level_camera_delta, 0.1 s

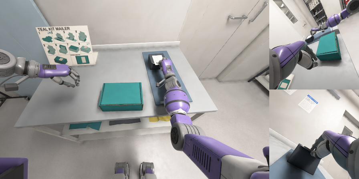R 187 463 562, -8 52 85, -6 -85 52, 0, tips 15 39 123, 21 52 125, 4 53 124, -13 50 122. L -293 372 297, 15 98 9, -85 17 -50, 4, tips 15 -38 124, 21 -56 125, 4 -56 125, -12 -57 121. Base. Head 0 54. Camera 1373, 0 81 58, 100 0 0

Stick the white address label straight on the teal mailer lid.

R500496501499500501500t502512495i499490497m500496499r501496498 L500500500500500500499t500500500m500500501 B500500500 E501500
